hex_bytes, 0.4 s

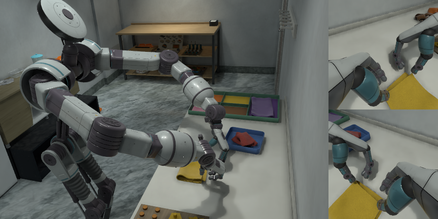R 140 966 1175, -37 82 44, 92 38 6, 25, tips 21 35 153, 30 81 154, 6 81 154. L 173 965 1282, -55 82 -17, -74 -38 55, 26, tips 21 -35 153, 30 -82 155, 6 -81 155. Base. Camera 1024, -3 45 89, 100 7 0

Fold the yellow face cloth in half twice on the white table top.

7F37D16C7800800800C958008008008008008008008008007F08286CF800800800C8B800800800800800800800800800800800800
